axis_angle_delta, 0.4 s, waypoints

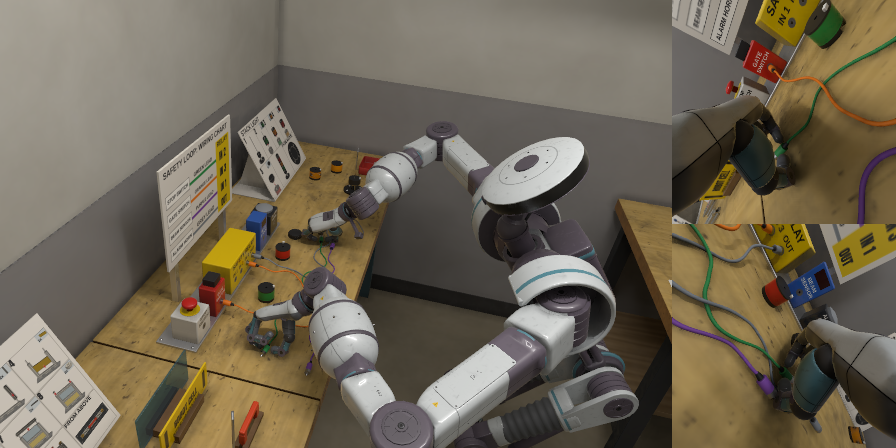R 653 -418 803, 3 -44 -90, 100 1 3, 11, tips 24 36 133, 26 80 135, 9 54 93. L 770 130 803, 18 40 -90, -94 33 -4, 11, tips 24 -36 133, 26 -80 135, 9 -54 92. Base. Camera 638 1125 1838, -2 -85 -53, -100 -3 8

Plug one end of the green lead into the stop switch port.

right position: 0.0 0.0 -0.3; rotation: -0.72 0.49 0.49 0.2; gripper: 0.5; thumb: 0.0 0.5 0.0; index: 0.0 -0.4 0.0; middle: 0.0 0.0 0.0
left position: 0.1 0.0 -0.2; rotation: 0.21 0.96 -0.18 0.1; gripper: 0.0; thumb: 0.1 -1.0 -0.3; index: 0.1 0.9 -0.3; middle: 0.0 0.0 -0.6
base: 0.0 0.0 0.0
